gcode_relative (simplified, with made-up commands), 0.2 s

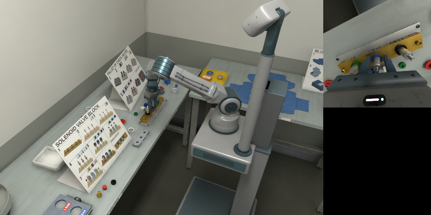R 543 -95 53, 0 0 -100, 27 96 0, 40. Base. Camera -125 1231 1148, 33 -73 -60, -91 -42 1

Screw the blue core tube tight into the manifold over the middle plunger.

G91 G1 X0.0 Y0.0 Z0.0 A0.0 B0.0 C18.6 S39.7
